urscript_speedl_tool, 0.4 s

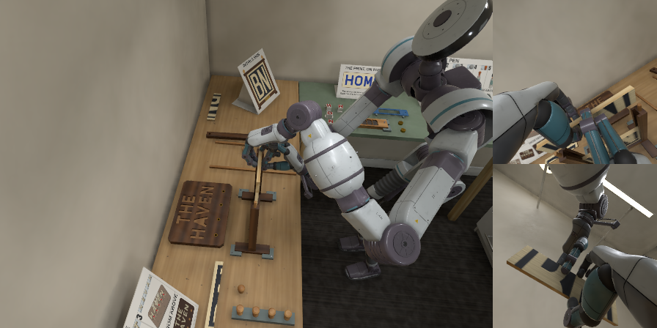R 67 855 864, -100 2 7, -2 -100 1, 29, tips 24 24 136, 24 91 136, 9 56 79. L 66 832 819, -1 100 0, 100 1 -9, 13, tips 22 -41 153, 30 -74 155, 6 -74 155. Base. Camera 1994, 2 72 69, 100 -2 0

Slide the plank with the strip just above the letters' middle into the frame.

speedl(in_tool([0.000, 0.001, 0.000, 0.00, 0.00, 0.00]), a=5) # right
rq_move(225) # right
set_thumb([0.000, 0.000, 0.000]) # right
set_index([0.000, 0.000, 0.000]) # right
set_middle([0.000, 0.000, 0.000]) # right
speedl(in_tool([-0.001, 0.000, 0.001, 0.00, 0.00, 0.00]), a=5) # left
rq_move(255) # left
set_thumb([0.000, -0.014, -0.004]) # left
set_index([0.000, 0.012, -0.004]) # left
set_middle([0.000, 0.005, -0.002]) # left
set_base([0.000, 0.000, 0.000])
